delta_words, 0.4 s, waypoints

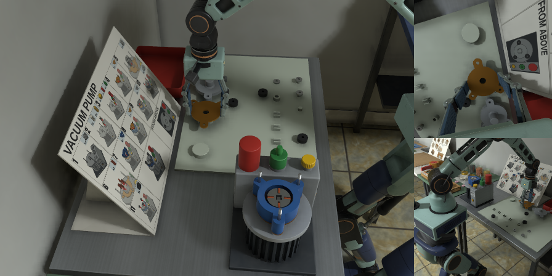R -22 823 886, 0 100 0, -100 0 10, 78. Base. Camera 873, -2 73 69, 100 2 0

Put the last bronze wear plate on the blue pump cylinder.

R right 27 up 150 near 39 tipaway 0 close 10 B500500500
